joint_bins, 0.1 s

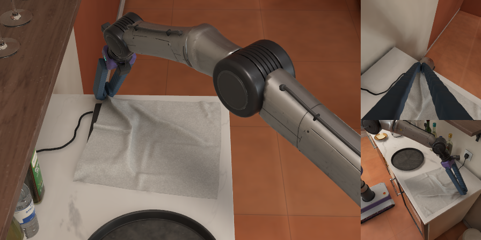R joints 48 73 38 -13 36 23, 798 -930 964, 27 -50 -82, -89 -46 -1, 1. Torso joints 266. Camera 508 482 2085, 3 -75 -66, -100 -3 -1

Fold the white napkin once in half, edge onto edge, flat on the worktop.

128 128 128 128 128 128 0 128
